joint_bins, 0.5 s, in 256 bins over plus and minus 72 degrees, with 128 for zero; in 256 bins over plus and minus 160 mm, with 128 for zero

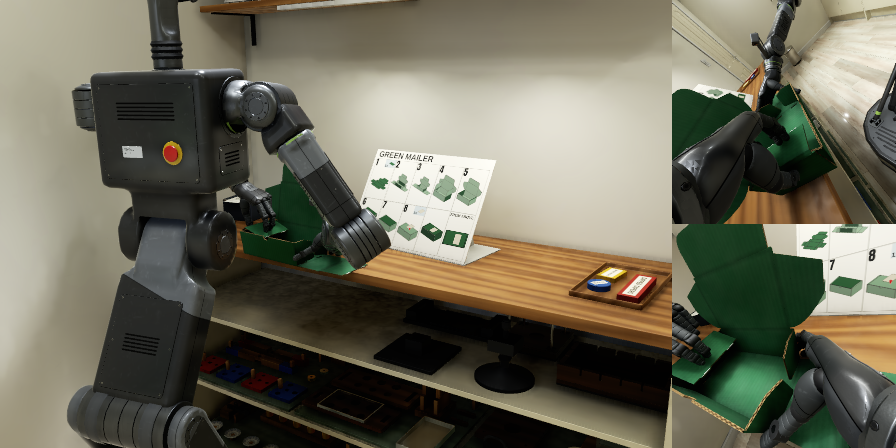R joints -6 39 -29 107 32 -20 64, 391 -129 848, 18 79 -59, 98 -22 0, 96, tips 12 -28 113, 20 126 110, 4 118 119, -12 116 116, -28 114 95. L joints 91 26 -132 83 -11 34 70, 428 50 893, 4 -18 -98, 26 95 -17, 48, tips 15 -15 125, 23 -77 125, 6 -78 125, -10 -42 57, -22 -42 52. Torso joints 393. Base. Camera -1172 -860 1367, 89 37 -25, 38 -93 -3

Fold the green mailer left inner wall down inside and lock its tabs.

128 128 128 128 128 128 128 255 130 122 123 129 131 126 128 137 120 128 138 120 126 136 120 128 128 128 127 128 130 127 115 128 127 128 128 129 128 128 129 128 128 130 132 128 130 131 128 128 128 128
